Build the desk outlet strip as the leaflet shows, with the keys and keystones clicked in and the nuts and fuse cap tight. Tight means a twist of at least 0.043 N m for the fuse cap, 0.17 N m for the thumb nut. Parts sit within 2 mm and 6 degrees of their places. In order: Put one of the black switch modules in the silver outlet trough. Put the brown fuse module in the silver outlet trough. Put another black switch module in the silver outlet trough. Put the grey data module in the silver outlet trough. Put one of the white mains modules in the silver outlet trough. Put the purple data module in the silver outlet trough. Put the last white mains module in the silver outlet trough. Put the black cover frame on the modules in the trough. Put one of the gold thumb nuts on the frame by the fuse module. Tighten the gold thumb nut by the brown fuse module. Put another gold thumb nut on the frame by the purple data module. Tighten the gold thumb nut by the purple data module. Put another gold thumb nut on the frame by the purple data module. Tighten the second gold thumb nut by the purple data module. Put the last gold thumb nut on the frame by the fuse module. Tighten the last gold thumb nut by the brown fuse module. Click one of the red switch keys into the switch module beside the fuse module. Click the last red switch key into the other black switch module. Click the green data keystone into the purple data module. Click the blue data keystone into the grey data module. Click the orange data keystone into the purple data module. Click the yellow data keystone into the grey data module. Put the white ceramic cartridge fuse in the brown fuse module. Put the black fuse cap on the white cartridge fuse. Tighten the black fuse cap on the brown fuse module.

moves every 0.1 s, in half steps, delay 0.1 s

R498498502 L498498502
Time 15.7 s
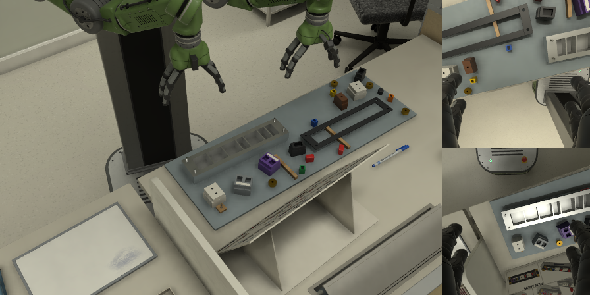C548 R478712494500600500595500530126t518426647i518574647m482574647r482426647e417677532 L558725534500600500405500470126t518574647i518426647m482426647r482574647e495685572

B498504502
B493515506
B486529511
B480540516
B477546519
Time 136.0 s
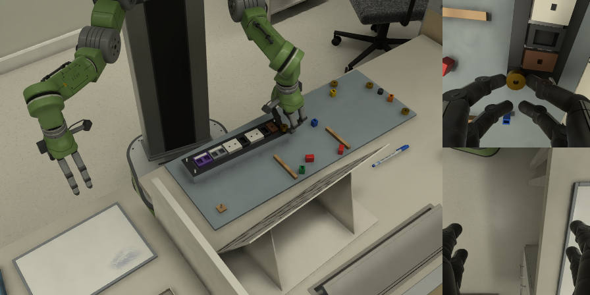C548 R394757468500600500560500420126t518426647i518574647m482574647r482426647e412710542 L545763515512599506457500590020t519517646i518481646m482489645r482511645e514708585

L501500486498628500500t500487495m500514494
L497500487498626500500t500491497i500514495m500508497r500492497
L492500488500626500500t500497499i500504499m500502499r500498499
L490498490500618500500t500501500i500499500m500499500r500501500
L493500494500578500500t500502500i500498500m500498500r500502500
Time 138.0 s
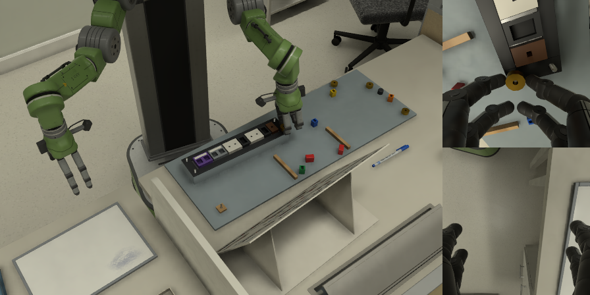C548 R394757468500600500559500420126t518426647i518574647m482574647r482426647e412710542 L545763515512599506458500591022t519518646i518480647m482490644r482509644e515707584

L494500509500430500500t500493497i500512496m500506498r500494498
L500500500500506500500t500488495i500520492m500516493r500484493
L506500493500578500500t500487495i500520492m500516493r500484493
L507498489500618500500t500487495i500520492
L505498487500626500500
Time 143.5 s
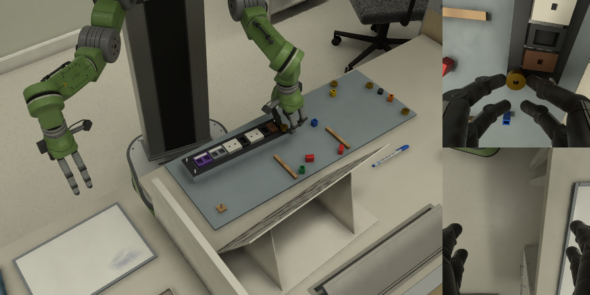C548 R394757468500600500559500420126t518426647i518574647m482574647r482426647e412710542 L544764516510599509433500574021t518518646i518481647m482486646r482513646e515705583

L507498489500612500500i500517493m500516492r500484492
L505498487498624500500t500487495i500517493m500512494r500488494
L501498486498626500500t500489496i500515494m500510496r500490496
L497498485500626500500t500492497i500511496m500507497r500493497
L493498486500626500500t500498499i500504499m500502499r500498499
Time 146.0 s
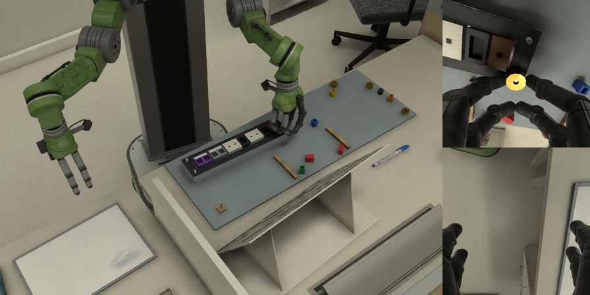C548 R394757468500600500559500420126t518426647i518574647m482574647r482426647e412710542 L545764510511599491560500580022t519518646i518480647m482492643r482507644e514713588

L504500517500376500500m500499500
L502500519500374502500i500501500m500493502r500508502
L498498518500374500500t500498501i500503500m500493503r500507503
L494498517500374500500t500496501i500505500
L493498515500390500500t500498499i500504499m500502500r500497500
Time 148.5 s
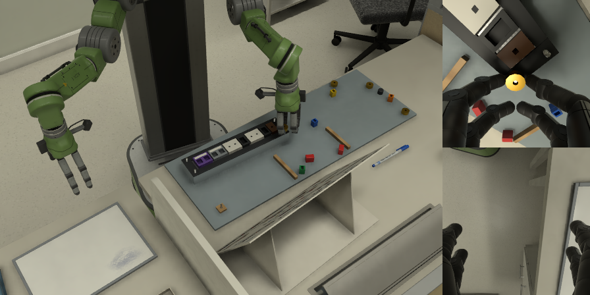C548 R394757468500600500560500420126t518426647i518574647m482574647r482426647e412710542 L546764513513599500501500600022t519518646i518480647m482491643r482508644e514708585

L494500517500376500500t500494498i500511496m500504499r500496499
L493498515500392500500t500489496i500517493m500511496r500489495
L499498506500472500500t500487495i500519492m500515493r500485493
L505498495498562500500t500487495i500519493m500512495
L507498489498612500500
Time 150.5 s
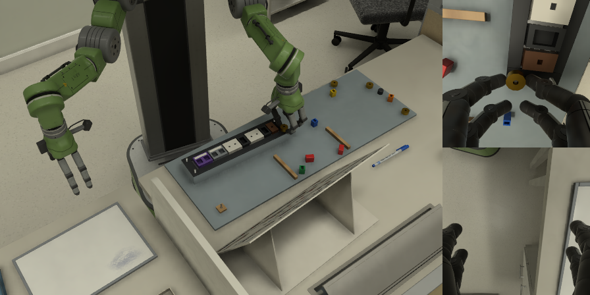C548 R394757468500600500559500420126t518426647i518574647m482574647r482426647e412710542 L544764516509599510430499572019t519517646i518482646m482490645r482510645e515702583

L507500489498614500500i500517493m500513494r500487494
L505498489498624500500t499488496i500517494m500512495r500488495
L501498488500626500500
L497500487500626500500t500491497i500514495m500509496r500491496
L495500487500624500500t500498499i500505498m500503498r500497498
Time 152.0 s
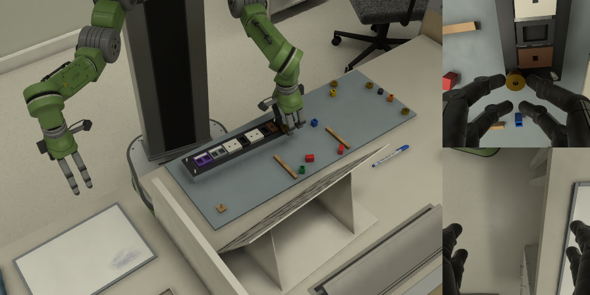C548 R394757468500600500560500420126t518426647i518574647m482574647r482426647e412710542 L545764515511599509440500580022t519518646i518480646m482488646r482512646e515701583

L505498495500562500500t500488495i500519493m500517492r500482492
L507498489500612502500m500513495
L505498487500624502500t500488496m500512495r500488495
L501498486498626500500
L497498487498626500500t500491497i500513496m500509496r500491496
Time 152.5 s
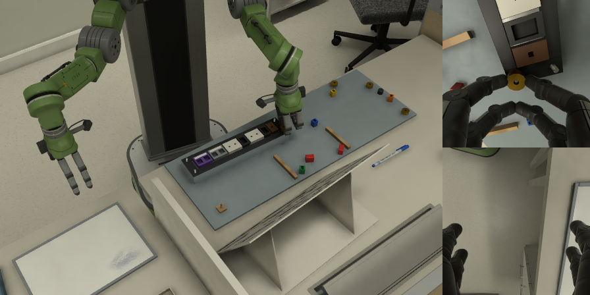C548 R394757468500600500560500420126t518426647i518574647m482574647r482426647e412710542 L546764513513599501499499600017t519516646i518483645m482494643r482505643e514706587

L492498488500624500500t500497499i500505499m500503499r500497499
L490500490500616500500t500501500i500500499m500499500r500500499
L493500494500576500500t500502500i500499500m500499500r500501500
Lt500502499m500498499r500501499
hold
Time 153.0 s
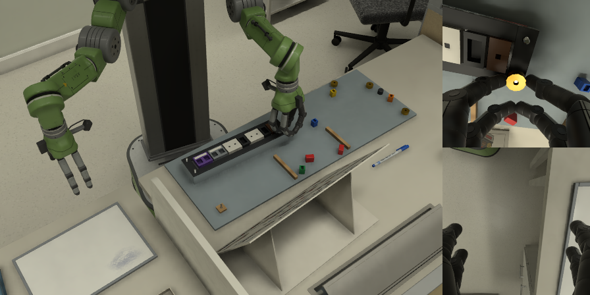C548 R394757468500600500559500420126t518426647i518574647m482574647r482426647e412710542 L544764510509599490577500564022t519518646i518480646m482493644r482507644e514710589

Lm500499500
L502498502500494500500t500499500i500500499
L503498507500464502500t500498500
L506498510498428502500
L506498512498408500500
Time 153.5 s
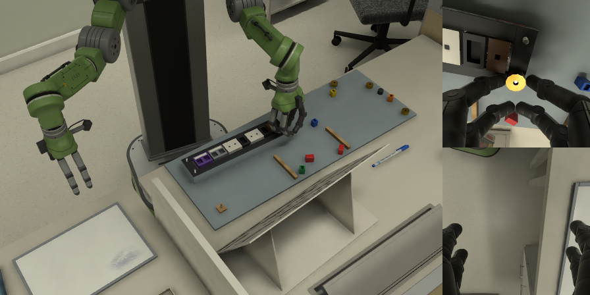C548 R394757468500600500559500420126t518426647i518574647m482574647r482426647e412710542 L545764510510599491565500576022t519518645i518480645m482491644r482507643e514708589

L505500513500404500500i500501500e503494488
L503500515500404500500t500499500e503496486
L501498515500404500500e504498484
L499498514500404500500e504494482
L497500514500404500500e506498483
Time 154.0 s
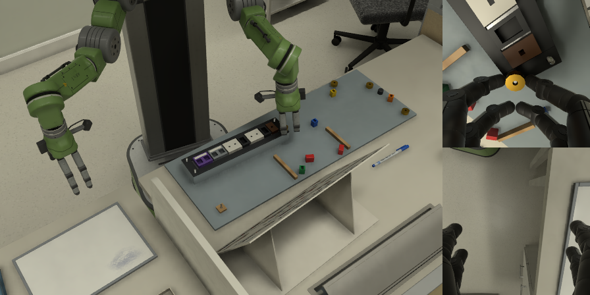C548 R394757468500600500560500420126t518426647i518574647m482574647r482426647e412710542 L545764513514599501486501599021t519517646i518480645m482491644r482507643e514707586

L495500513502402500500e506494483
L493498511500410500500e505496485
L496498507500442500500
L499500506500476500500i500502500
Li500501500
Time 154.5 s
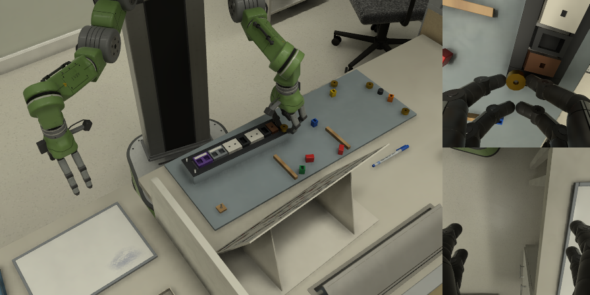C548 R394757468500600500559500420126t518426647i518574647m482574647r482426647e412710542 L544764516510599510427500568021t519518646i518480645m482491644r482507643e515706583

Lt500498500
Lt500502501i500498501m500497503r500505504
Lt500496499i500507498m500503500r500499501
Lt500483493i500525490m500520490r500481491
Lt500471485i500540477m500536475r500464475
L500498502500502500500t500470482i500542473m500535473r500465473
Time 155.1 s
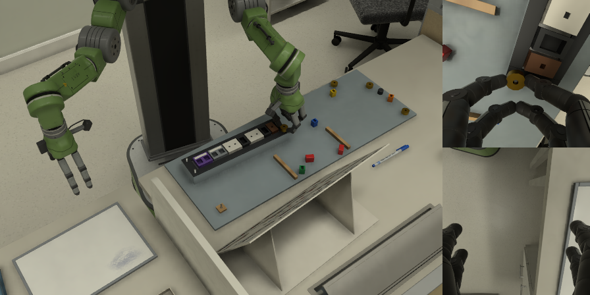C548 R394757468500600500559500420126t518426647i518574647m482574647r482426647e412710542 L544764516509599510426500568016t519515645i518483645m482495643r482505643e515706583

L502498500500510500500t500470482i500542473m500535474r500465474
L502498500500518500500t500470483m500534475
L502496498498524500500r500466475
L502498498498526500500t499471483
L502498498500524502500
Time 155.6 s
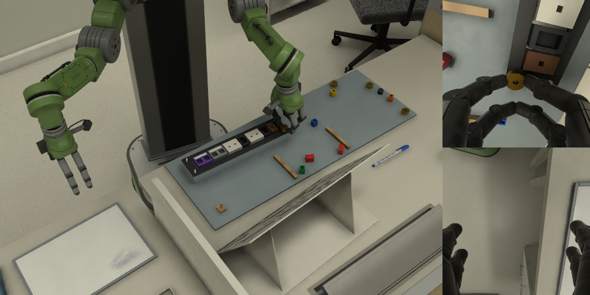C548 R394757468500600500560500420126t518426647i518574647m482574647r482426647e412710542 L545764516511599509436500577015t519514645i518483645m482495643r482505643e515707584

L502498498500524500500
L502498498500524500500
L502496498500524500500
L502496498500524500500
L500498498498524500500
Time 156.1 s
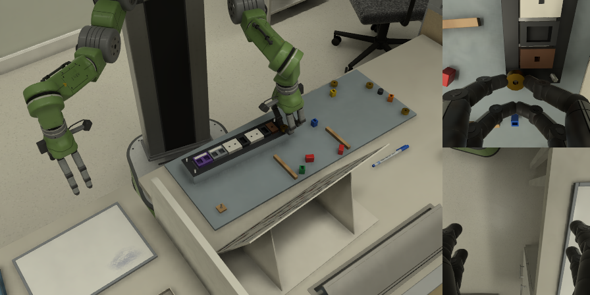C548 R394757468500600500559500420126t518426647i518574647m482574647r482426647e412710542 L545764515512599507456500590015t518515645i518483645m482495643r482505643e515708584

L500498500
L500498502500506502500
hold
L500496502500500500500
hold
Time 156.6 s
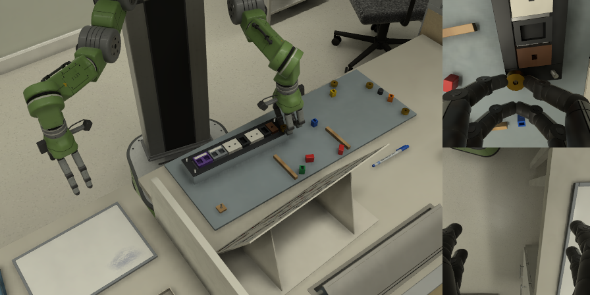C548 R394757468500600500560500420126t518426647i518574647m482574647r482426647e412710542 L545764515512599505462500593015t518514645i518483645m482495643r482505643e515709585

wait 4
L500494502
hold
hold
L498494500500510500500
L499494496500520500500
L499494496500526502500
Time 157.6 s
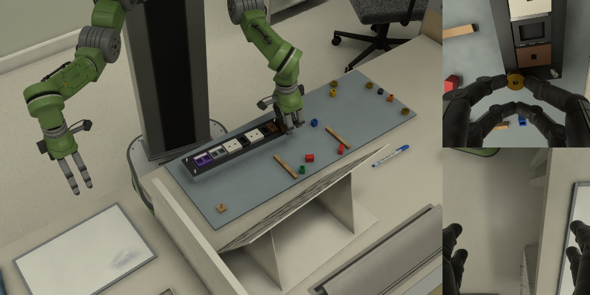C548 R394757468500600500560500420126t518426647i518574647m482574647r482426647e412710542 L545764514514599505468500595015t518515645i518483645m482495643r482505643e514709585

L499494496500526502500
L498494498500524500500
L498494498498524500500
L498494498498524502500
L498494498500524502500
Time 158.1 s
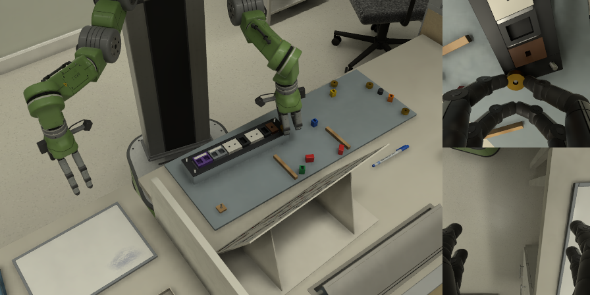C548 R394757468500600500560500420126t518426647i518574647m482574647r482426647e412710542 L546764513514599502489500599015t518515645i518483645m482495643r482505643e514711586

L498494498500524500500
L497494497500524500500
L496494499500516502500t501471483i499542473
Li499542473
Li499542473
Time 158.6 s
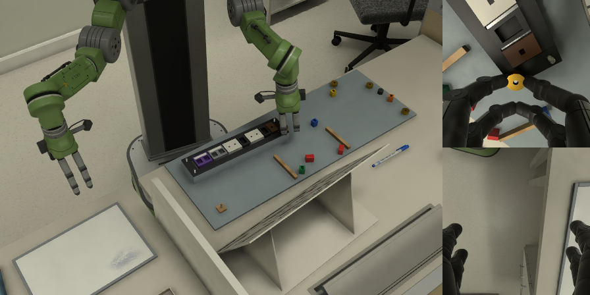C548 R394757468500600500560500420126t518426647i518574647m482574647r482426647e412710542 L546764513514599500505500600015t519515645i518483645m482495643r482505643e514711586

Li499542473
L498494502498502500500i499542473
L496494499498508500500i499542473
L494494499498516500500i499542473
L493494496500522500500i499542473
L495494497500524502500i499542473
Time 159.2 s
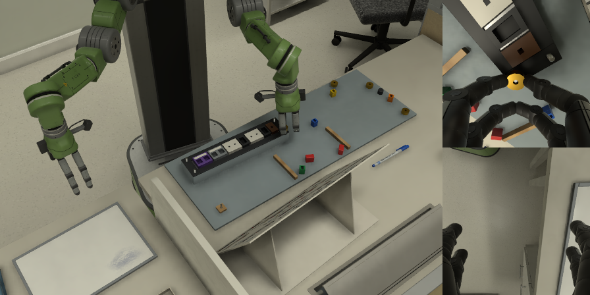C548 R394757468500600500560500420126t518426647i518574647m482574647r482426647e412710542 L546764512515599498513500599015t519515645i518483645m482495643r482505643e514712587

L495494497500524502500i499542473
L495494497500524502500i499542473
L493494496500526500500i499542473
L493494496498526502500i499542473
L494494499498524502500i499541473
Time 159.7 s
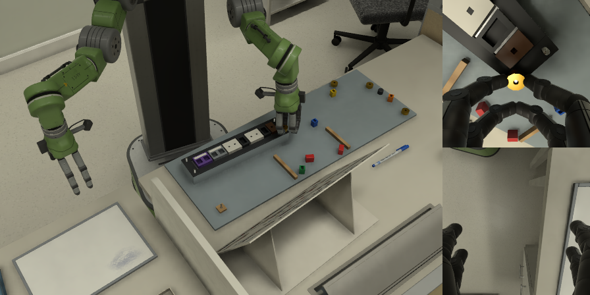C548 R394757468500600500560500420126t518426647i518574647m482574647r482426647e412710542 L545764511514599495534500594015t519515645i518484645m482495643r482505643e514713587

L494494499500522502500i499541473
L494494499500514500500
hold
hold
L492494498500512502500e501504496
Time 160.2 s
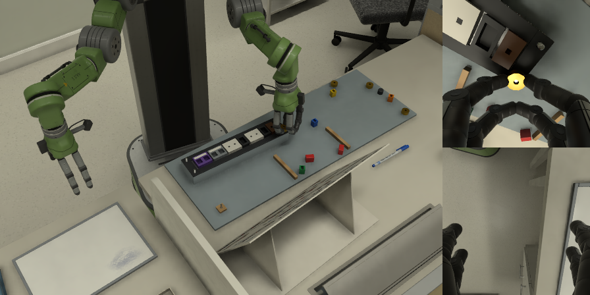C548 R394757468500600500560500420126t518426647i518574647m482574647r482426647e412710542 L545764511513599493546500589015t519515645i518484645m482495643r482505643e514714588

L490494498499522504500e501506496
Re500500498 L490492498500526502500e503506497
L492492498500524502500
L493494496500524502500
L493494496500524502500
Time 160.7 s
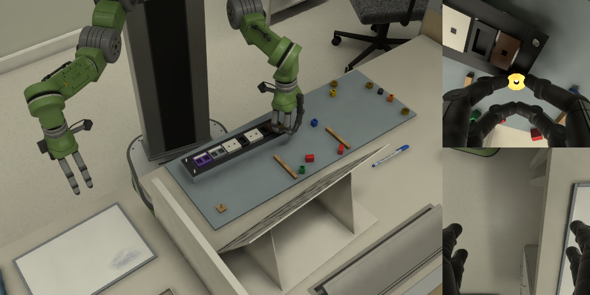C548 R395757468500600500560500420126t518426647i518574647m482574647r482426647e412710542 L544764510511599491561500579015t520515645i518484645m482495643r482505643e514715588

L492494498500524502500
L492494498500524502500
L492494498500524502500
L492492498500524500500
L492494498500516500500
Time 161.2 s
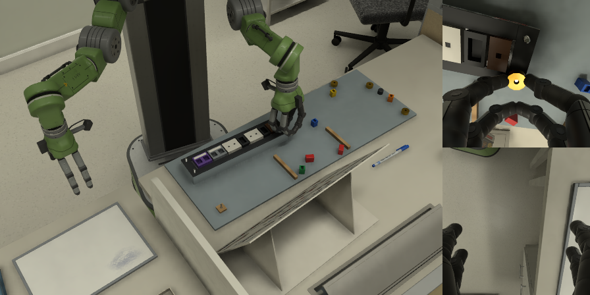C548 R394757468500600500560500420126t518426647i518574647m482574647r482426647e412710542 L544764510509599489576500565016t520515645i518484645m482495643r482505643e514716588

hold
hold
hold
L493492503500500502500t499484493i500523490m500519490r500481490
Lt500501500i500501500m500501500r500499500
Li500499500m500499500r500501500
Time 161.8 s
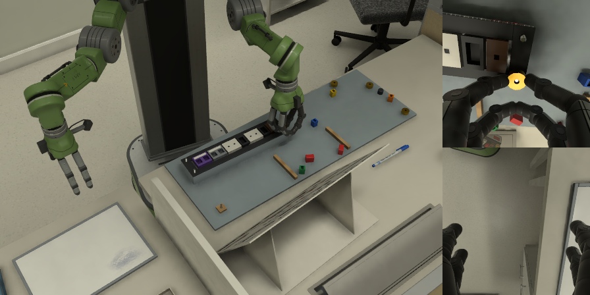C548 R394757468500600500560500420126t518426647i518574647m482574647r482426647e412710542 L543764509508599489579500561017t520517646i518484646m482495643r482505644e514716588

L495494503500492502500t500501500i500498500
L502498509502454502500t500499499i500498500m500499499r500501499
L506500512502414502500
L507500514502390500500i500501500
L505500515500384500500t500498499
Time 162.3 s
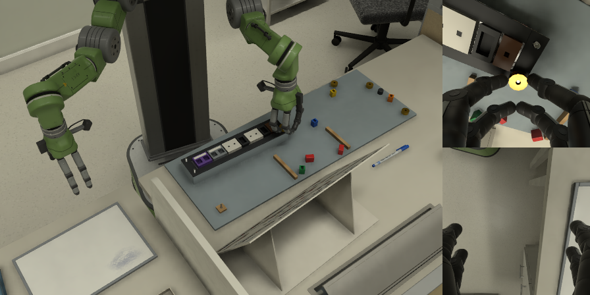C548 R394757468500600500559500420126t518426647i518574647m482574647r482426647e412710542 L544763511511599494540500592022t520520646i518482646m482492643r482508643e514713587

L502500517500384498500
L500500518502384500500
L496498518502384500500e506476483
L495498515500392500500
L498500510500430498500t500499500i500502499
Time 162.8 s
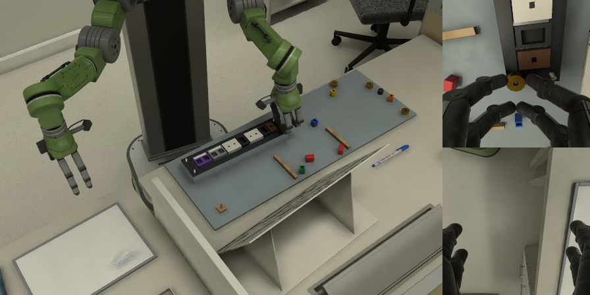C548 R394757468500600500559500420126t518426647i518574647m482574647r482426647e412710542 L543763515511599508444500583021t520518645i518482646m482492643r482508643e514707584

L501500506500472500500t500498500i500503499
hold
Li500504498
Lt498500501i500499500m500495503r500504503
Lt498497500i500508498m500501501r500499501
Lt499485493i500525489m500518491r500482491
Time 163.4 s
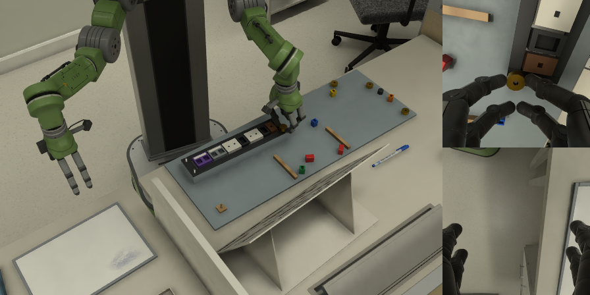C548 R394757468500600500559500420126t518426647i518574647m482574647r482426647e412710542 L543763516510599509434500575020t519517646i518481646m482490645r482510645e515706584

Lt500473485i500540477m500534477r500466477
Lt500471483i500543473m500534475r500466474
L502500502500510500500i500543473m500534476r500466475
L501504504502518500500t500478488i500536477m500532478r500468477
L502504502502524500500t499477487i500537476m500532477r500467476
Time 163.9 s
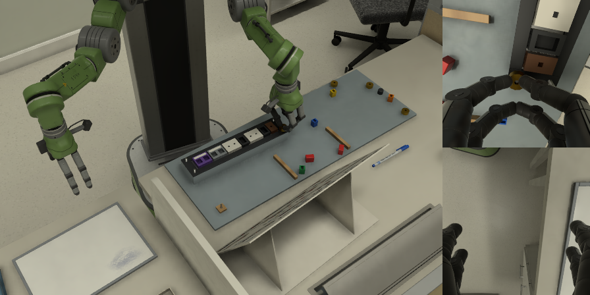C548 R394757468500600500559500420126t518426647i518574647m482574647r482426647e412710542 L544762515510599508438500578006t519510643i518487644m482496642r482505642e515706584

L502506502500526500500i500538475m500533476
L502506502500526500500
L502506502500526500500
L502506500502528498500
L502506500502528498500
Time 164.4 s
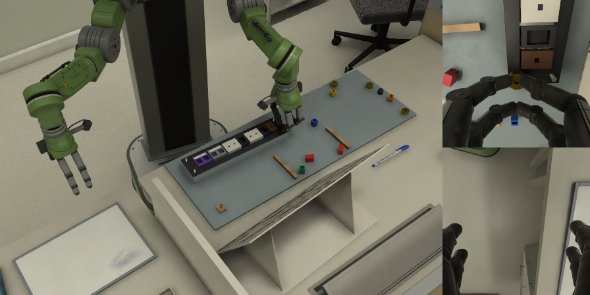C548 R394757468500600500559500420126t518426647i518574647m482574647r482426647e412710542 L544762514512599505456500590007t519510643i518488644m482496642r482505642e514708585

L502506500502528500500
L502506500500526500500
hold
L502506502500508500500
hold
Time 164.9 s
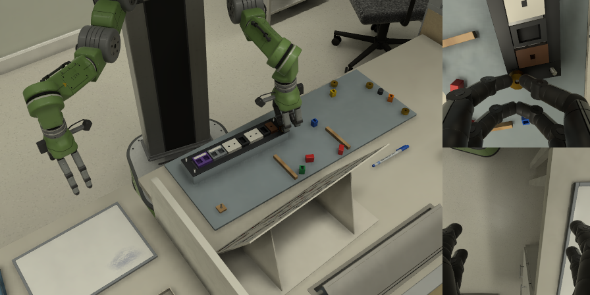C548 R394757468500600500560500420126t518426647i518574647m482574647r482426647e412710542 L544762514512599504470500595007t520510643i518488645m482496642r482505642e514708585

hold
Re500490502 L503512505502502498500i500537475m500532477e500494502
L505518505503502497500t499483492i500529484m500523486r500476486e498496502
L505520507t499497499i500510496m500503498r500497498e498502502
Lt499508503i500495502m500487504r500513504e499510504
